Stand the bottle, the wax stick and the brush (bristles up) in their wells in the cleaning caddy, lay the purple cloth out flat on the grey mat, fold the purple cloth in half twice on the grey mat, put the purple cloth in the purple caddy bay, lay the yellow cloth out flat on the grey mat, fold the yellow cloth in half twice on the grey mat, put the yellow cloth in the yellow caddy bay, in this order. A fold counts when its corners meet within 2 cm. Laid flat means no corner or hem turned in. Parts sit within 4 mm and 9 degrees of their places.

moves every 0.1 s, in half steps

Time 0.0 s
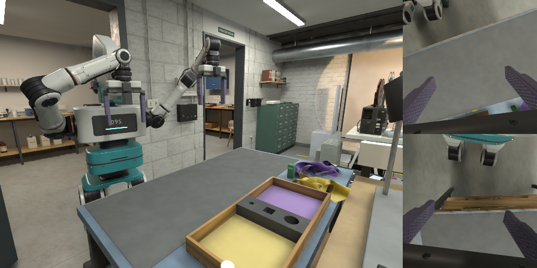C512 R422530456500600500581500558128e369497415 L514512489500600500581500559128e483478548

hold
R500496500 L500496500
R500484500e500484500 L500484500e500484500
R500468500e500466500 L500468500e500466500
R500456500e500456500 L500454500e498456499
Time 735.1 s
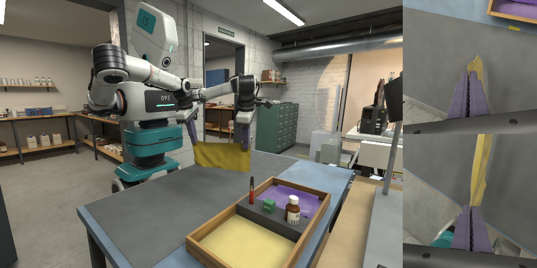C512 R494555472519594529462535414002e440479389 L548555446511594533462534414002e550488499

hold
hold
hold
hold
hold
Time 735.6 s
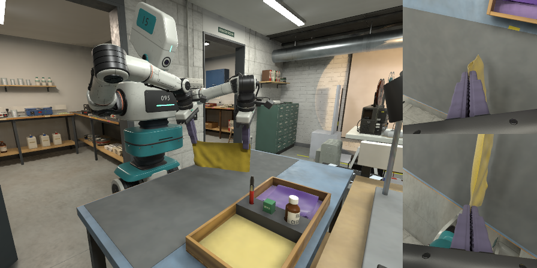C512 R494555472519594529462534414002e440479389 L548555446511594533462534414002e550488499

hold
hold
hold
hold
hold
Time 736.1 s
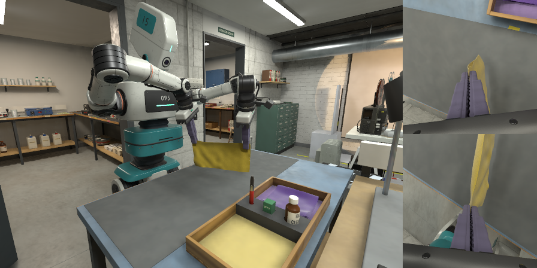C512 R494555472519594529462534414002e440479389 L548555446511594533462534414002e550488499

hold
hold
hold
hold
hold
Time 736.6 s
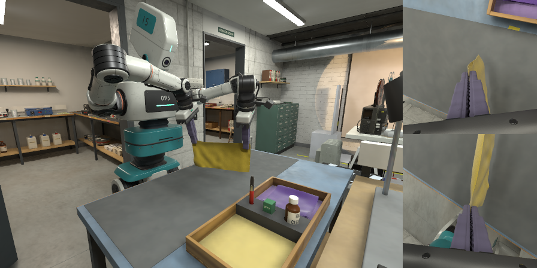C512 R494555472519594529462534414002e440479389 L548555446511594533462534414002e550488499

R498502499 L498502499
R498506496503500500500 L498506496503500500500e492492491
R495510491506500499500 L496510492505500497500
R493512487507500498500 L493512487507500495500e480494471
R493514484508500496500 L490516484508500496500
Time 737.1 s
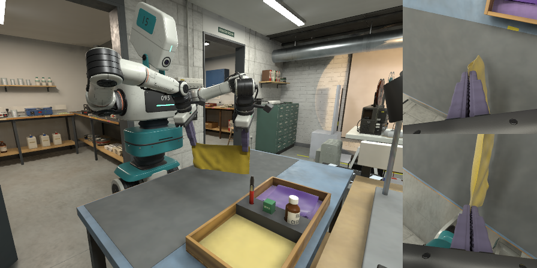C512 R492557469520592533462538416002e438482386 L546557444513592537463539416002e547487495

R491516480509500495500 L491516480508500496500
R491518477508500496500 L491518477508502496500
R489518476507500498500 L489516476505502497500
R489516476504500498500 L489516476505500497500
R487516474504500498500 L489516473
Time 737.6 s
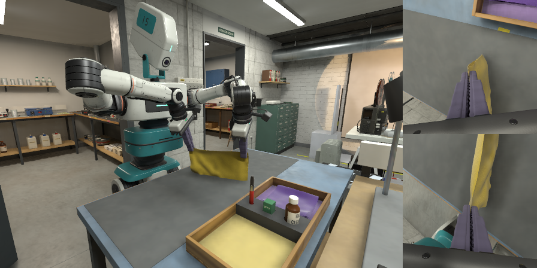C512 R490562463523589539464545418002e428489379 L544562438515589543464545419002e540491485

R487516471 L487518471501500498500
R487516469503500500500 L487516471501500498500
R487516471 L486516473
R486516473 L486518473
R487518474 L489518473
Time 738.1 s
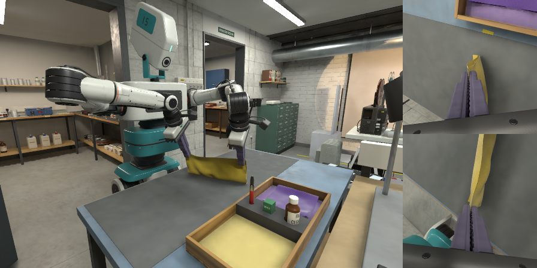C512 R486566455523588541464547419002e418494375 L540567430516589544464546419002e532497476

R490520474497500500500 L489518473
R490520474 L489520473497500500500
R490520474497500500500 L489520473
R489522476496500502500 L490520474497502500500
R489522476496500502500 L490522474496502502500
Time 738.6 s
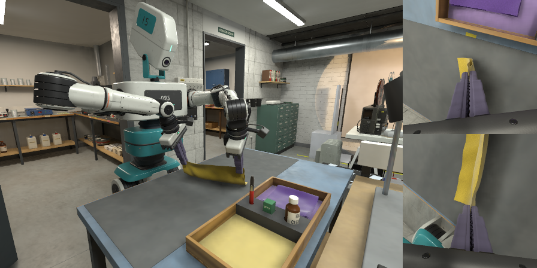C512 R483572448523590538464544418002e412497374 L537572423515589542463545418002e524502470

R491522477496500502500 L492524478493500502500
R491524480495500503500 L491522480493500502500
R492524481492500504500 L492522481493500502500
R491524482492500504500e504494501 L492522481492500504500
R491522482492500504500 L491522482492500504500
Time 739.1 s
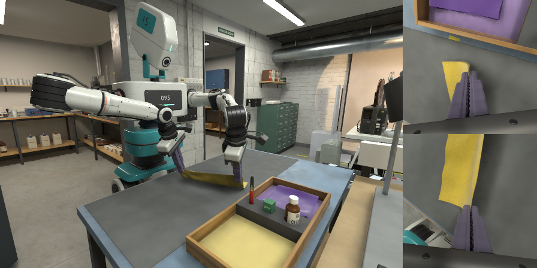C512 R480579442520592533462538415002e411498373 L534578417512592536462538416002e521506468

R493520484492500504500 L491522485492500504500
R493520487492500504500 L493522487492500504500
R494520488493500502500 L496522489493500502500
R496520489496500502500 L495522491496500502500
R496518492496500502500 L495520491496500502500
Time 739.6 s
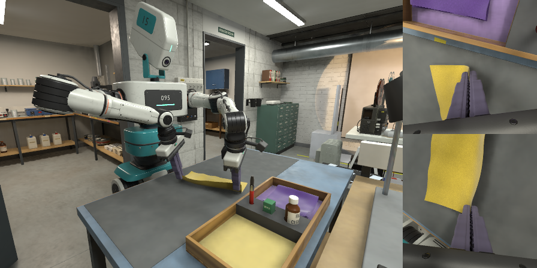C512 R479584439517595527462532413002e412499373 L533585414510595531461532414002e521509468

R496516492496500502500 L496516489496500502500
R497514495496500502500 L499514492496500502500
R498510496 L499510494
R498506496 L500506497
hold
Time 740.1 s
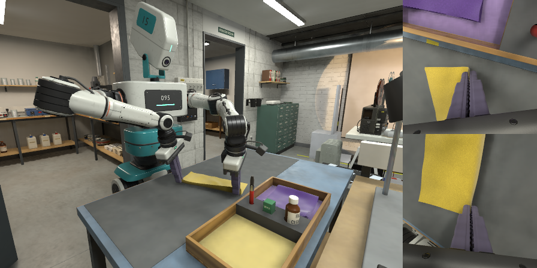C512 R478587437517595525461529413002e413500373 L532587412509595529461530413002e520511468

hold
L500502500499500502500
hold
hold
R500500500500500500520 L500502500500500500520
hold
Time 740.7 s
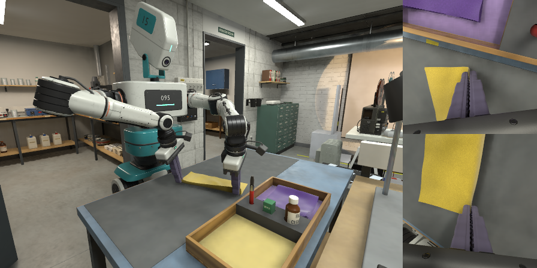C512 R478587437517595525461530413002e413500373 L532587412509595528461529413002e520511468

hold
hold
hold
hold
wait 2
R500498497499500502500 L500498497499500502500
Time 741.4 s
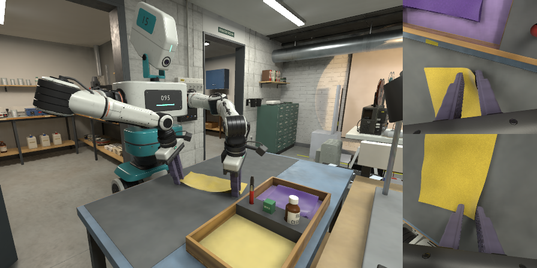C512 R478587437517595525461530413022e413500373 L532587412509596528461529413022e521511468

R497498495496500502500 L497498495496500502500
R494498488492500504500 L496498489492500504500
R493498484488500506500 L494496482488500506500
R491494480484500507500 L491494477484500507500
R489490476480500509500 L489490476481500508500
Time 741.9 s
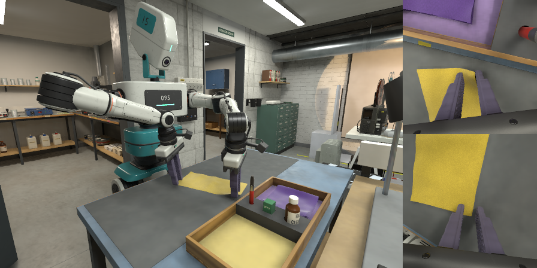C512 R477586434513598516460520410022e415497374 L531586408505598519460520411022e525509470

R491484480480500509500 L492482481480500509500
R491476485480500509500 L494474485478500511500
R495468491480500509500 L496470489480498509500e545474537
R498468496481500508500 L498468496482500509500
R500476497487500507500e530468520 L498474499487500507500
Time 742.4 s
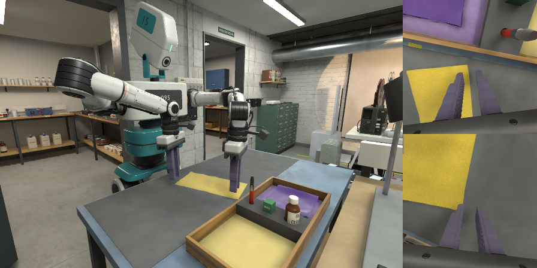C512 R475579430505600497459499409022e424488378 L529579405497600500459499409022e537504480

R500486500493500505500 L498484499493500505500
R500494500496500502500 L498494499497500503500
L498498499
R500500500
hold
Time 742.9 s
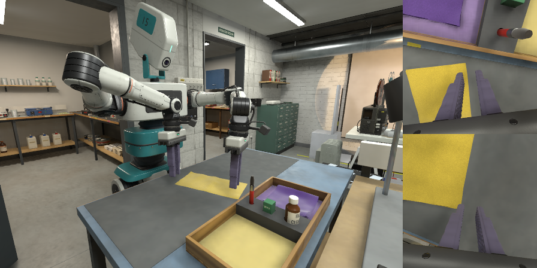C512 R475577430503600493459494409022e427485380 L529577405494600497459495409022e540503482

R500500500500500500540 L500502500500500500540
R501500498501498498540 L499502504499498502540
R504498498503494497540 L498500509499494504540
R510496498503488493540 L497496516499488507540
R515496494504482488540 L494494523498484512540e526492531
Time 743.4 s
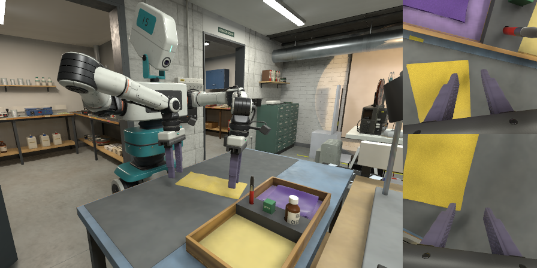C512 R476577429507600495466498406061e425486379 L528577407490599495466492406052e542503485

R518494494506478487540 L494492529496480515540
R521494494507476485540 L493490533495478516540
R522494492508476484535 L492490532495476519540
R522494492507476482500 L493492533495476519540
R521492494505476484500 L493492533496476517534
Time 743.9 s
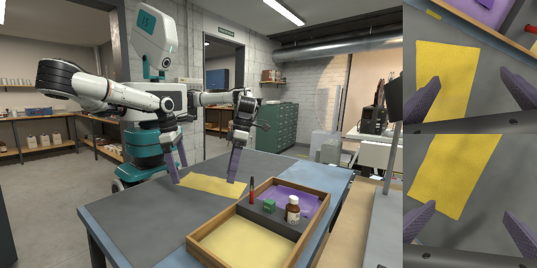C512 R481575427521598504486507401126e414490375 L527575415478597487487484402111e552503499

R519492495507474485500e462510490 L492492535496476517500
R521492494508474484500 L492492535496476517500
R521492494507476482500 L495492535496476517500
R519492495507476482500 L495490535496476517500
R522490495507476482500 L497490536495476519500
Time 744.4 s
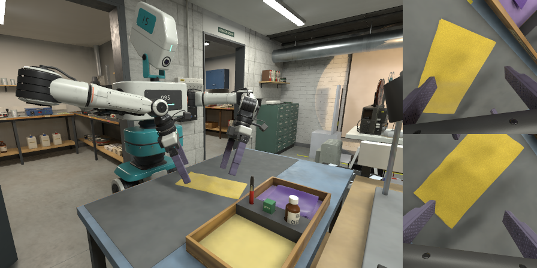C512 R487573426535592518515514402126e403494373 L525572426466591475516479404126e559505515

R519492495507476485500 L495492535495478519500
R518494497507474485500 L494492529496478517500
R518498497507474482500 L493496525496476517500
R518502497507476482500 L490500522496476517500
R518504500507476485500 L488504518496478517500
